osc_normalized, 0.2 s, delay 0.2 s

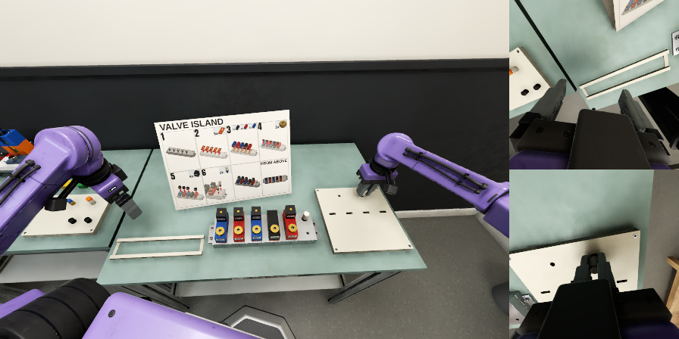R 608 -257 42, 0 0 -100, 29 -96 0, 16. L 311 436 148, 0 0 -100, -32 -95 0, 92. Base. Head 14 49. Camera 126 19 612, 64 16 -75, 25 -97 0

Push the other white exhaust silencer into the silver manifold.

[-0.001, 0.001, 0.005, 0.000, 0.000, 0.000, 1.00, 0.000, 0.000, 0.000, 0.000, 0.000, 0.000, -0.95, 0.000, 0.000, 0.000, 0.000, 0.000]
